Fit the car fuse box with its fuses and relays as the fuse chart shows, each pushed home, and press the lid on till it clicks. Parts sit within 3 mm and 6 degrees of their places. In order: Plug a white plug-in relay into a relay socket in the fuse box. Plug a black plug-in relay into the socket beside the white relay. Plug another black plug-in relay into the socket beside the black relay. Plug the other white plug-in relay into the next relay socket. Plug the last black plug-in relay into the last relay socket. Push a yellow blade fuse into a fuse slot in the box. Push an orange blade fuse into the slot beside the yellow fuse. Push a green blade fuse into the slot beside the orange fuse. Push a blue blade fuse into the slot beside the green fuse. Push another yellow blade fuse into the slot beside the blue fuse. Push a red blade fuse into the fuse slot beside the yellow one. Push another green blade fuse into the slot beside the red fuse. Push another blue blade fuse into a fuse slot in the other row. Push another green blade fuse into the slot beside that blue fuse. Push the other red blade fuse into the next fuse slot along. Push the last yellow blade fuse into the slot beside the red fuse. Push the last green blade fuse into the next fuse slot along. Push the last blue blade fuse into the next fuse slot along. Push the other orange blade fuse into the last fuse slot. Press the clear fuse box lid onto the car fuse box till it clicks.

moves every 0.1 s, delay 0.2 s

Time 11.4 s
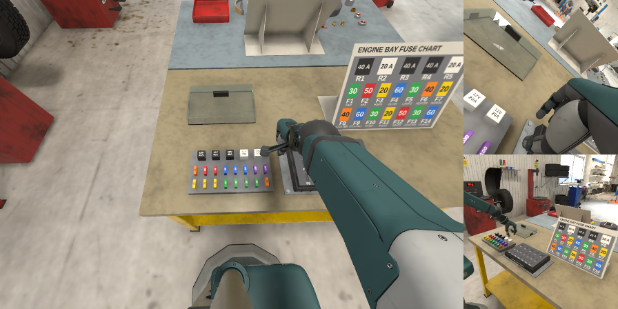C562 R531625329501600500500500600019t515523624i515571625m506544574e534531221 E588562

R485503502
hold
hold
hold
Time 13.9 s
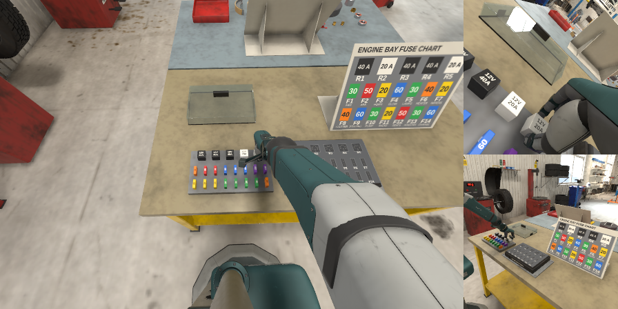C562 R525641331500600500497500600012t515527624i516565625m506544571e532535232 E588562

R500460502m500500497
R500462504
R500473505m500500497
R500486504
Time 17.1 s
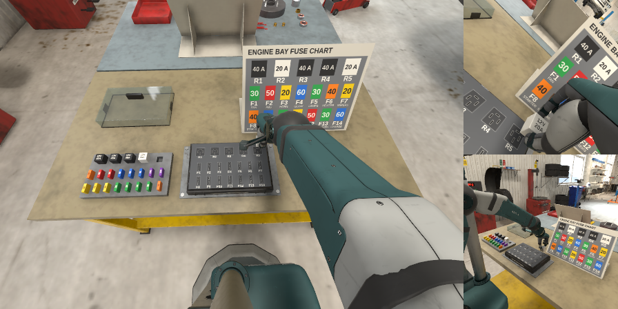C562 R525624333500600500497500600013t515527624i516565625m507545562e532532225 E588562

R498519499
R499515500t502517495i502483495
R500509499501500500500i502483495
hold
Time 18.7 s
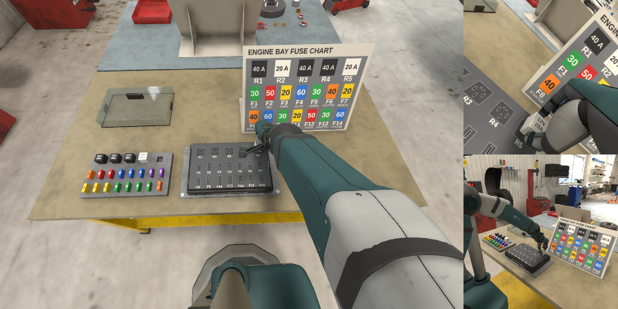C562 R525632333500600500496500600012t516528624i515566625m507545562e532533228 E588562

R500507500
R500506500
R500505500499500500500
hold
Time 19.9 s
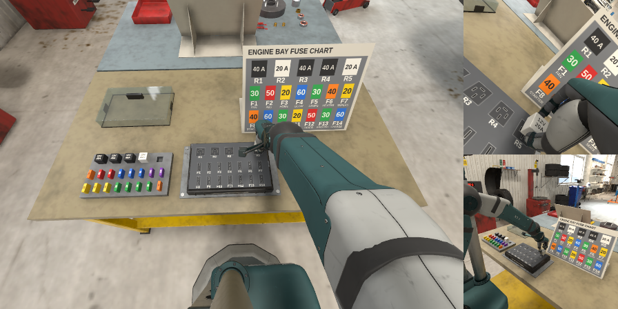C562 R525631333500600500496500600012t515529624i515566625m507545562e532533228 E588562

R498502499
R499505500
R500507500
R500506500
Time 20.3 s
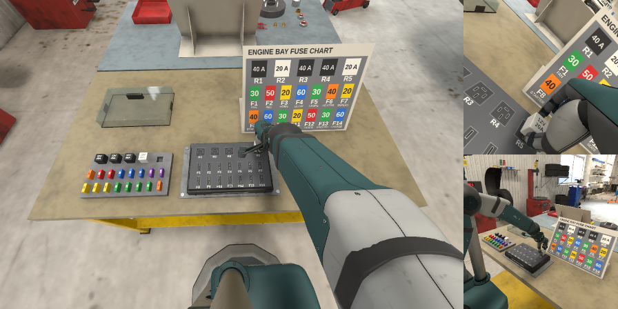C562 R524632333500600500496500600012t515529624i515566625m507545562e532534229 E588562

hold
hold
hold
R500507500t501522493i504477492
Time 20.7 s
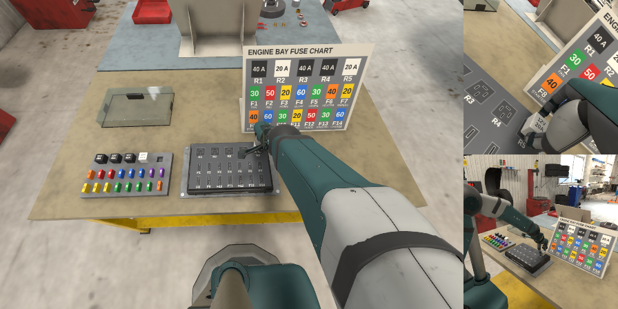C562 R524633333500600500496500600012t515529624i515566625m507545562e532534229 E588562

R500512499t501523492i504475491
R500513499t502524492
R500513499
R500512500
hold
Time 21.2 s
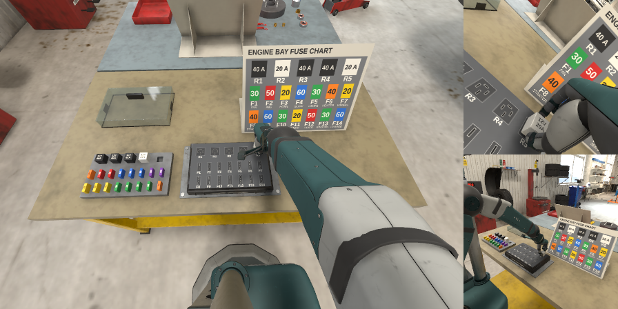C562 R524636333500600501496499600011t514528624i515565625m507545562e532535231 E588562

hold
R500507500t501512497i502488497
R500504500t500501500i500500501
R500503500t500498500i500502500
R500500500t500496500i500504500
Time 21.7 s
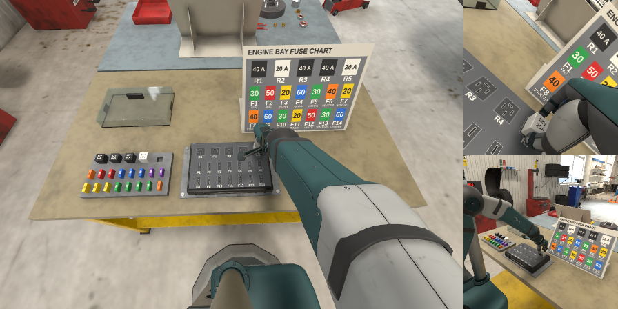C562 R524636333500600501496499600012t514528624i515565625m507545562e532535231 E588562

R500490500t500496500i500504499
R500480499
R502480496m500499504
R503485494t501499500m500499506
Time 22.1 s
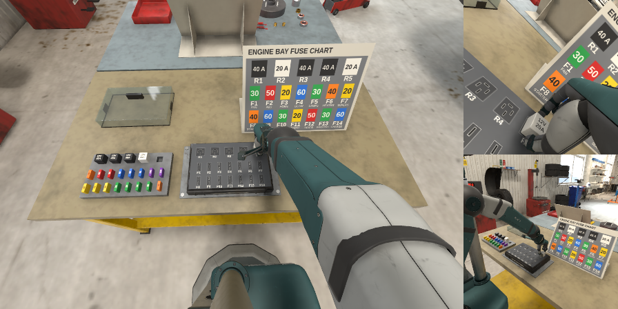C562 R524633333500600500496500600018t514524624i515570625m507545562e532534228 E588562

R502491495m500500507
Rm500500506
Rm500500505
Rm500499504
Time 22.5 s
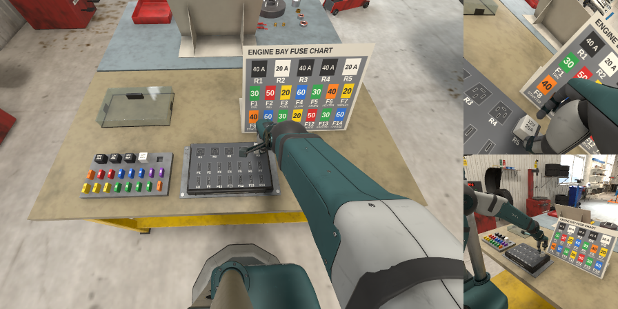C562 R525628331500600500496500600020t515523624i515571625m507544569e532532225 E588562

Rm500500502
Rm500500502 B496500500
B488500500
B478500500
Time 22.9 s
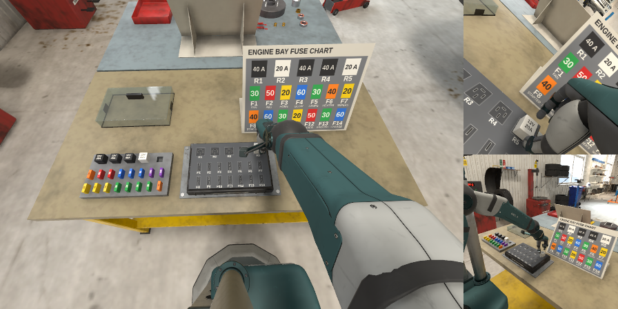C562 R525628331500600500496500600019t515523624i515571625m507544573e532532225 E588562

R499500500 B469500500
B460500500
B453500500
B446500500
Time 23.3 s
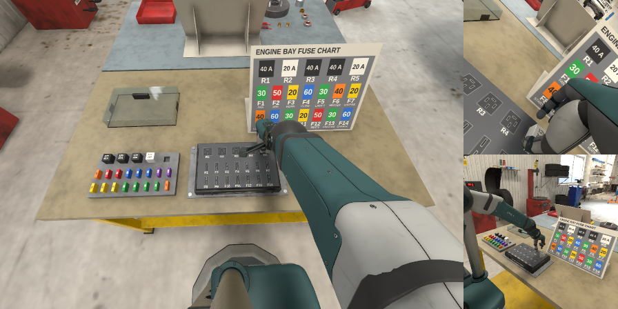C562 R525628331500600500496500600019t515523624i515571625m507543574e530532225 E588562

B441500500
B436500500
B432500500
B430500501
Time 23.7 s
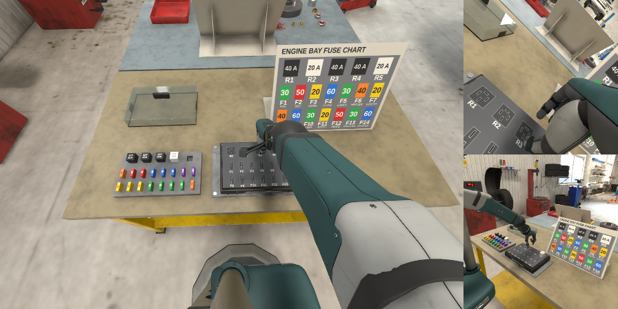C562 R525628331500600500496500600019t515523624i515571625m507543574e532532225 E588562

B429500501
B429500500
B430500500
B432500500
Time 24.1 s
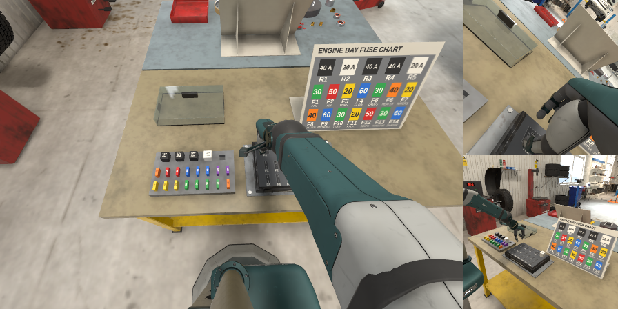C562 R525628331500600500496500600019t515523624i515571625m507543574e528532225 E588562

B436500500
B441500500
B447500500
B454500500
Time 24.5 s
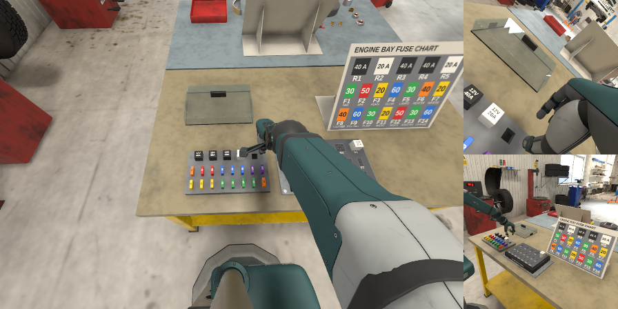C562 R525628331500600500496500600019t515523624i515571625m507543574e533532225 E588562

B462500500
B471500500
B479500500
B488500500
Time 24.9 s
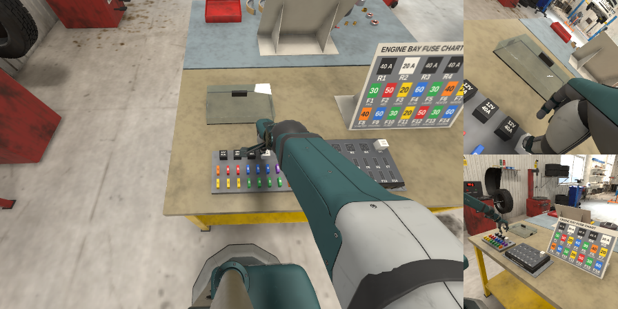C562 R525628331500600500496500600019t515523624i515571625m507543574e531532225 E588562

hold
hold
hold
hold
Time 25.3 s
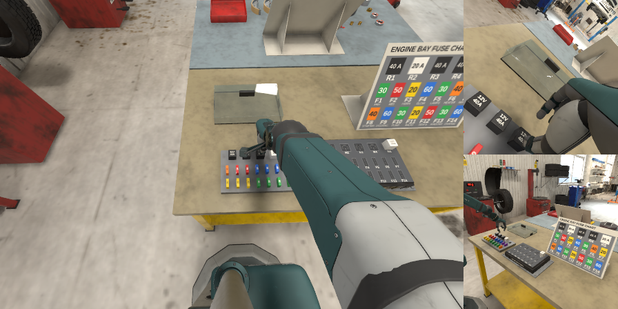C562 R525628331500600500496500600019t515523624i515571625m507543574e532532225 E588562

R504515500500501500500
R508530500500502500500
R506533500
R503526500
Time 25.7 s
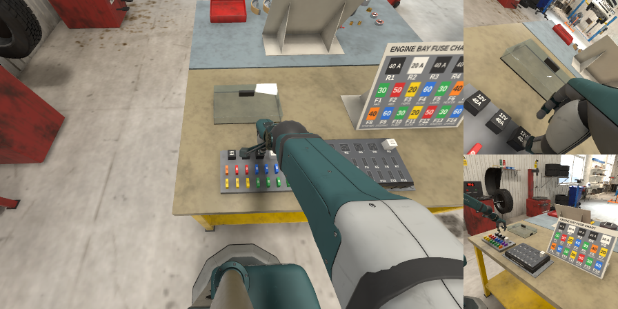C562 R526632331500600500497500600019t515523624i515571625m507543574e533533228 E588562

R501517499
R500511500
R500505500
hold
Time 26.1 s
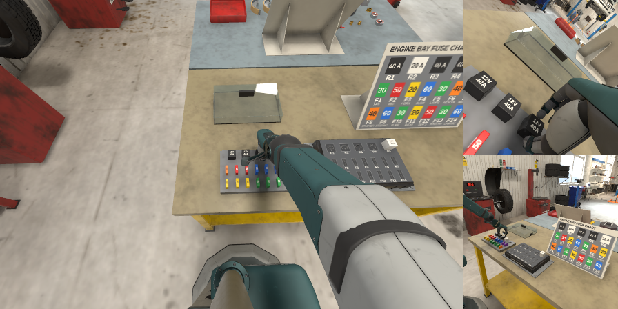C562 R527642331500600500498500600019t515523624i515571625m507543574e533535233 E588562

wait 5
R499500500
hold
hold
hold
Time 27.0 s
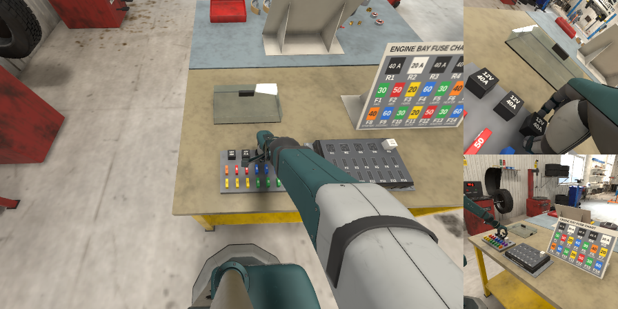C562 R527643331500600500498500600019t515523624i515571625m507543574e533536233 E588562

Rt501511500i501489500
hold
Rt500511500i501489500
Rt500502499i500498499
Rt500506497i501493497m500500498
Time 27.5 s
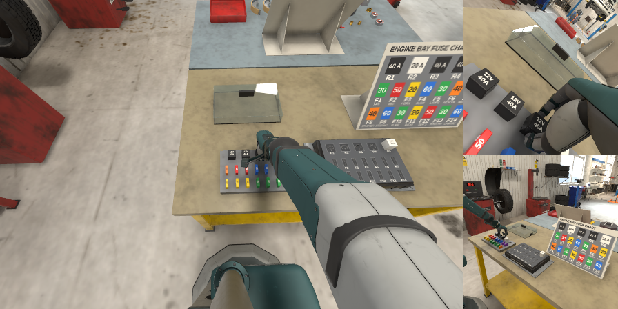C562 R527642331500600500498500600012t515527625i515566626m507544574e533536233 E588562

Rt501511496i502489496m500500497
R500497500m500500497
R500490500t501512497i501489497m500500497
R499478500i501489497m500500497
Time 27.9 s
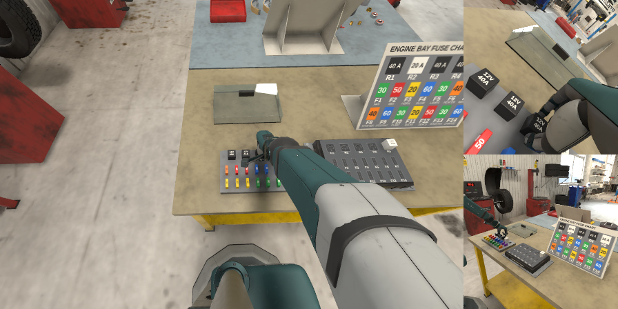C562 R527642331500600500498500600012t515527624i516565625m507544572e533535233 E588562

R498463501m500500497
R496459502500499500500
R495467503m500500497
R496481503
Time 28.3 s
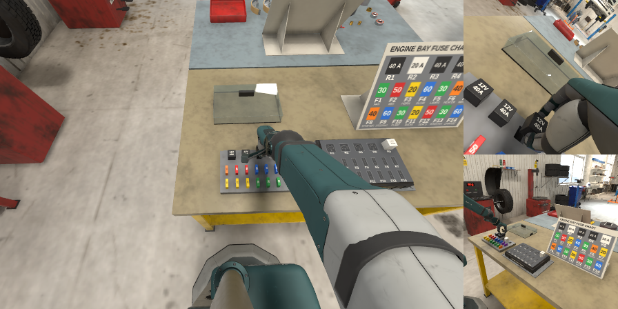C562 R526631332500600500498500600012t515527624i515565625m507544569e533533226 E588562

R498491502m500500497
hold
R499500500m500500497
hold
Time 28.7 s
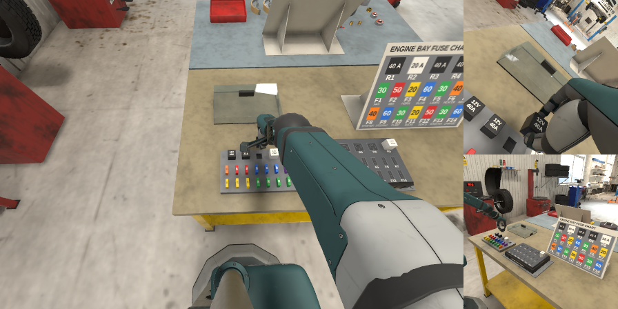C562 R525624333500600500497500600012t515527624i515565625m507544565e532532225 E588562

hold
Rm500501499
B505500500
B514500500
B524500500
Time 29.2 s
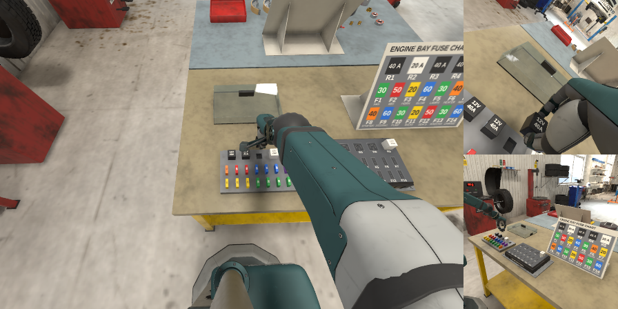C562 R525624333500600500497500600012t515527624i515565625m507545562e533532225 E588562

B534500500
B543500500
B550500500
B557500500
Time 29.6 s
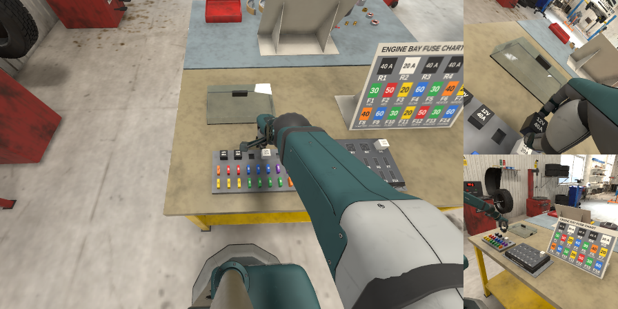C562 R525624333500600500497500600012t515527624i515565625m507545562e533532225 E588562

B563500500
B567500500
B569500500
B570500500
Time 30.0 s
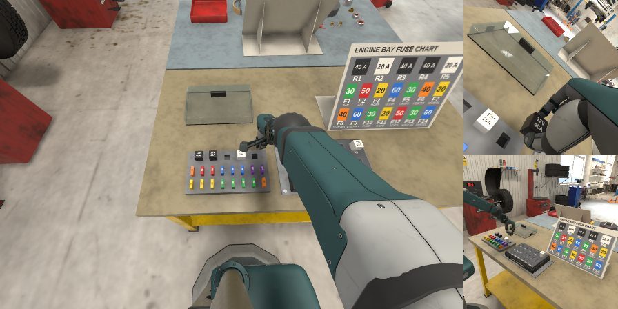C562 R525624333500600500497500600012t515527624i515565625m507545562e532532225 E588562

B570500500
B568500500
B565500500
B560500500
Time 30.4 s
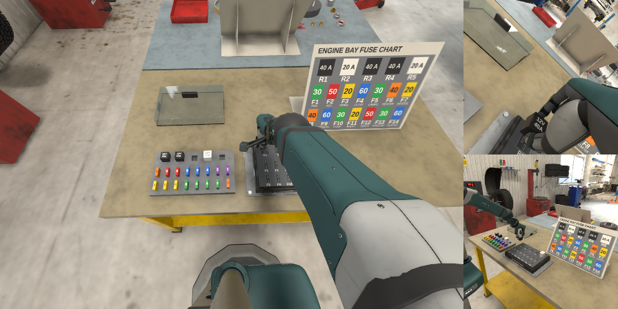C562 R525624333500600500497500600012t515527624i515565625m507545562e532532225 E588562

B553500500
B545500500
B537500500
B528500500
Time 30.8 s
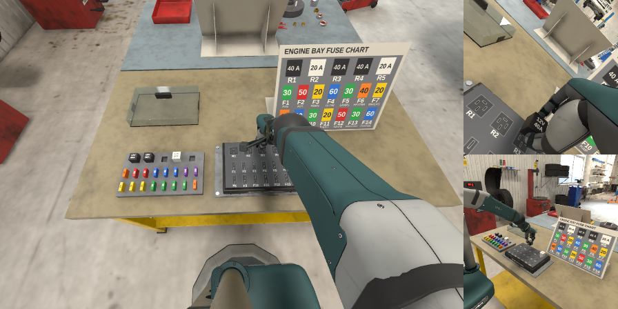C562 R525624333500600500497500600012t515527624i515565625m507545562e532532225 E588562

B518500500
B508500500
hold
hold
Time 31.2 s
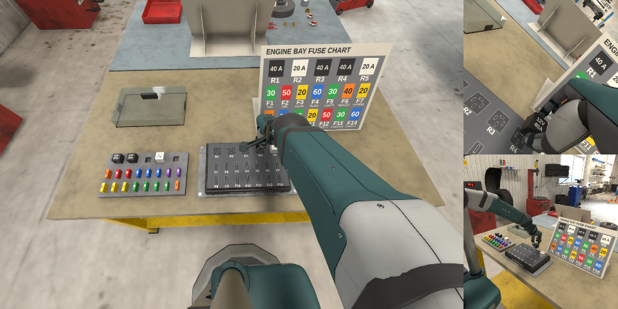C562 R525624333500600500497500600012t515527624i515565625m507545562e532532225 E588562

hold
hold
R501508500t501514496i502487496
R502516500t501516495i502484495
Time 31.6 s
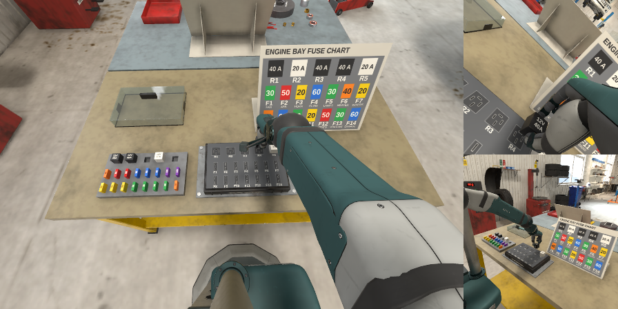C562 R525624333500600500497500600012t515527624i515565625m507545562e532532225 E588562

R502517500t502517495i503484495
R502514500
R501508500
hold
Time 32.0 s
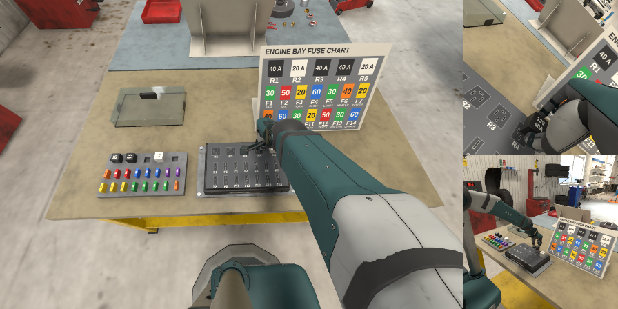C562 R526630333500600500497500600012t515528624i515565625m507545562e532533228 E588562

hold
hold
R500501500
R500502499
R500505499
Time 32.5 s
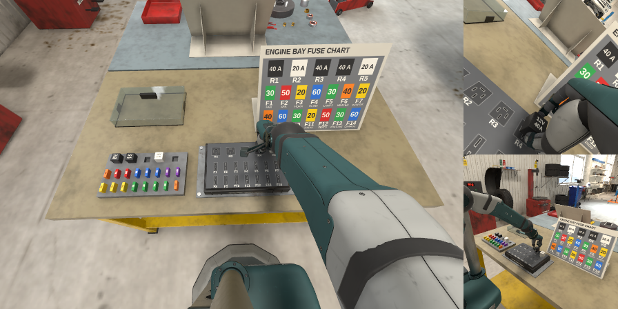C562 R526631333500600500497500600012t515528624i516565625m507545562e532533228 E588562

R500507500
hold
R500503499
hold
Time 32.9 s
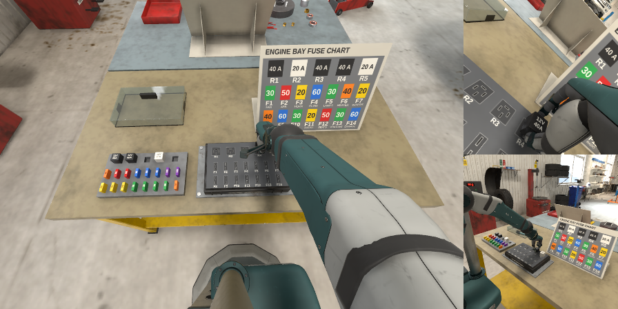C562 R526633333500600500497500600012t515528624i516565625m507545562e532534229 E588562

hold
R500508499t503522493i503478492
R500513499t503523493i503477492
R500513499
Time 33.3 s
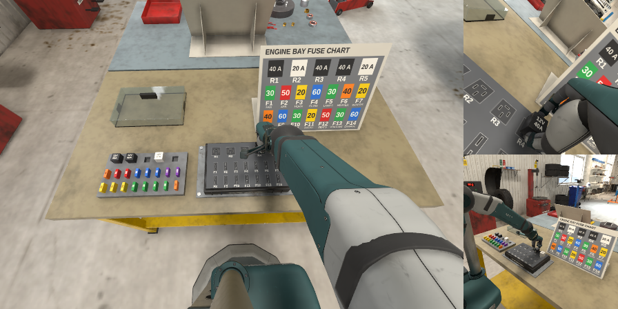C562 R526633333500600500497500600012t515528624i516565625m507545562e532534230 E588562

R500513499t503524492
hold
R500509499
hold
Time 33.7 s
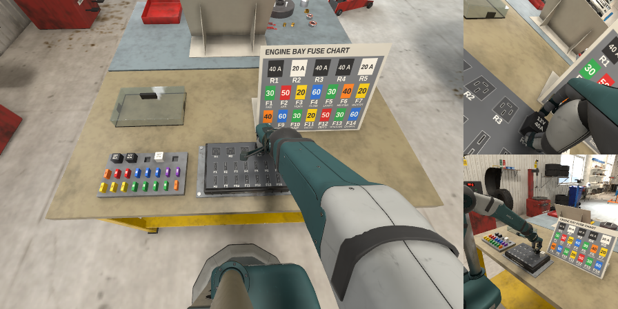C562 R526636333500600501497499600011t515528624i516565625m507545562e532535231 E588562

hold
R500507500t501512497i502488497
R500504500t500499500i500499500
R500503499t500498500i500502500
R500500499t500497500i500504500
R500489499
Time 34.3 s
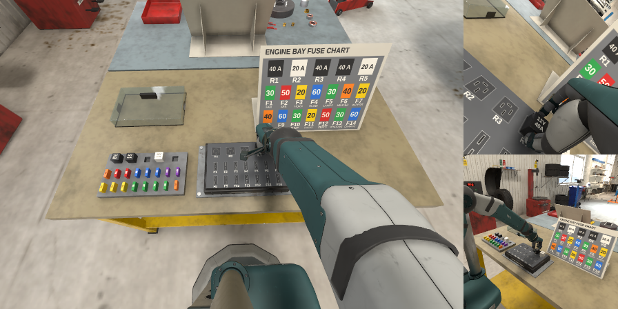C562 R526636333500600500497500600015t515526624i515567625m507545562e532534230 E588562

R500480499t500498500
R499480496t500498500m500499502
R498485495i499501500m500499506
R498491496m500498507
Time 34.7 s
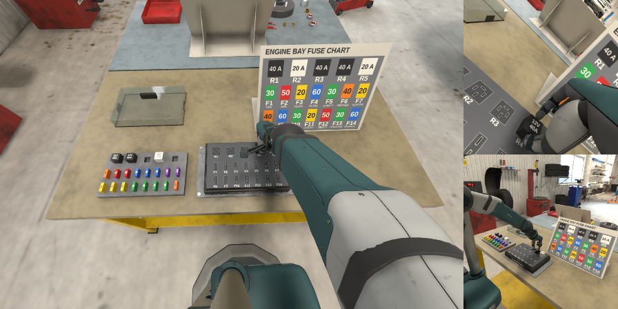C562 R526630332500600500497500600017t515524624i516569625m507545563e532533227 E588562

Rm499499507
Ri500501500m499500506
Rm499501504
Rm500500502
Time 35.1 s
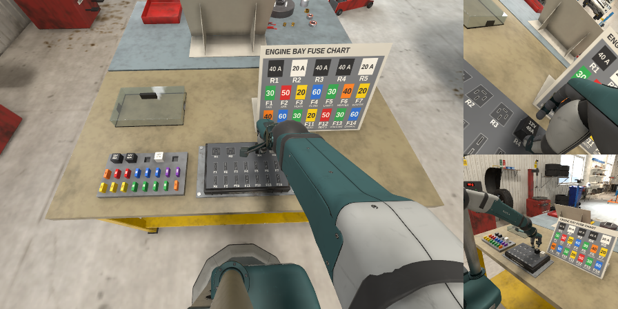C562 R525628331500600500497500600018t515523624i515571625m506543572e532532225 E588562

Rm500501502 B496500500
B487500500
B477500500
B468500500
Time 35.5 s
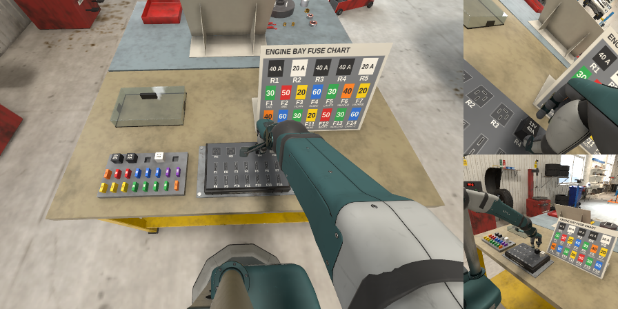C562 R525628331500600500497500600019t515523624i515571625m506544574e533532225 E588562

B460500500
B452500500
B445500500
B439500500
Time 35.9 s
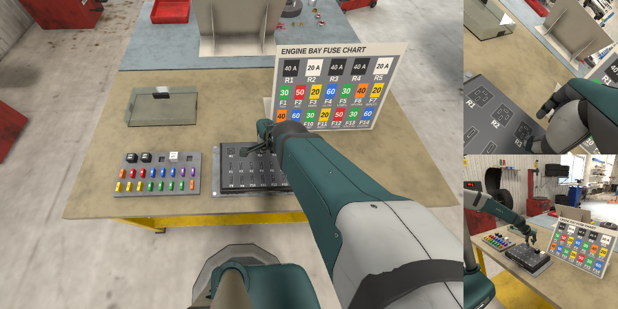C562 R525628331500600500497500600019t515523624i515571625m506544574e535532225 E588562

B435500500
B432500500
B430500500
B429500500
